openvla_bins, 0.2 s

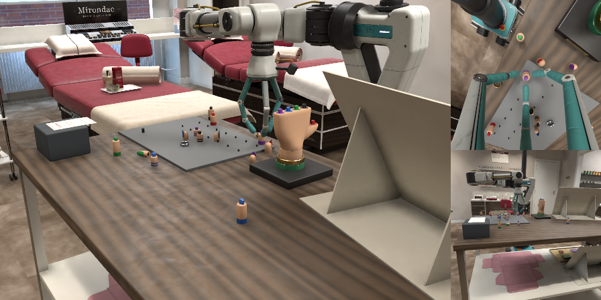R 99 -54 1294, 2 94 33, -80 21 -56, 34, tips 0 -23 200, 20 12 200, -20 12 200. Base. Camera 1285, -2 -94 -33

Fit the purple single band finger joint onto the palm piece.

128 133 129 128 128 128 50 128 128 128 128 128 128 128 128 128 128 128 128
